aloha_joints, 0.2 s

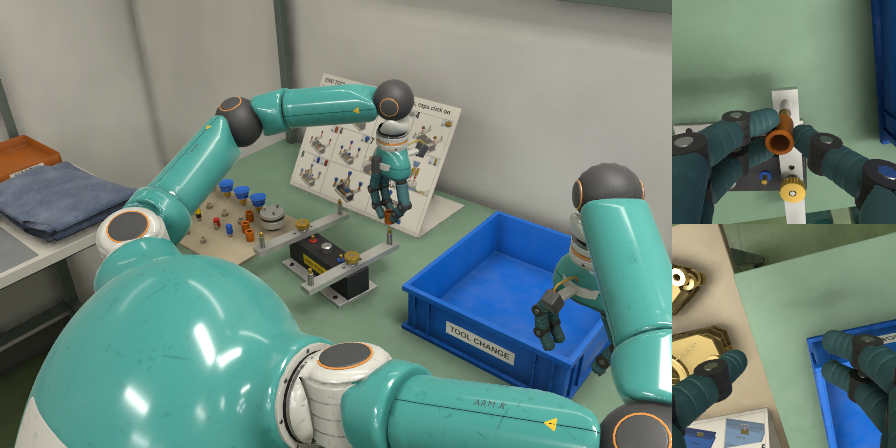R joints 108 111 -53 118 118 -106 -42, 368 -380 183, 0 0 -100, 15 99 0, 51, tips 0 -34 145, 12 34 147, -12 34 147. L joints 128 50 -74 84 -76 101 -41, 540 80 143, 1 4 -100, -26 -97 -4, 8, tips 0 13 145, 12 -11 146, -12 -13 147. Torso joints 380. Camera -286 -602 774, 60 61 -52, 69 -72 -4
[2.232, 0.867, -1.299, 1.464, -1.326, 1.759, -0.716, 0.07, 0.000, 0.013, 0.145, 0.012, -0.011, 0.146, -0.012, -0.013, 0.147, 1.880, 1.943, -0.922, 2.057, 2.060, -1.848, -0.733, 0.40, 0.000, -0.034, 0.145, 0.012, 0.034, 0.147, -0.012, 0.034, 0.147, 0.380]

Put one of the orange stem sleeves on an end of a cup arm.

[2.227, 0.868, -1.298, 1.464, -1.326, 1.757, -0.717, 0.00, 0.000, 0.004, 0.141, 0.012, -0.005, 0.144, -0.012, -0.004, 0.144, 1.880, 1.943, -0.922, 2.058, 2.060, -1.848, -0.733, 0.40, 0.000, -0.034, 0.145, 0.012, 0.034, 0.147, -0.012, 0.034, 0.146, 0.380]
